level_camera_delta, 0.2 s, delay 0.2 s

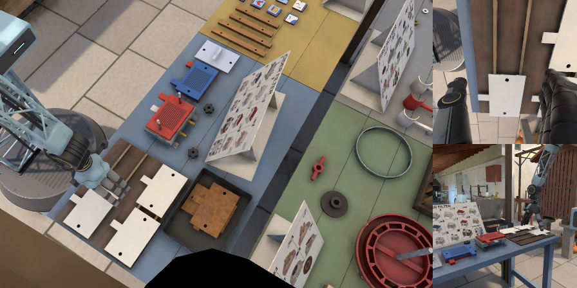R -365 1135 365, 1 100 -1, 86 -1 -52, 152, tips 0 -93 176, 30 90 178, 0 90 178, -30 91 178. Base. Camera 1222, 3 91 41, 100 -3 0

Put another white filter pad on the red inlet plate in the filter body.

R446507435499500500500t500500500i500500500m500500500r500500500
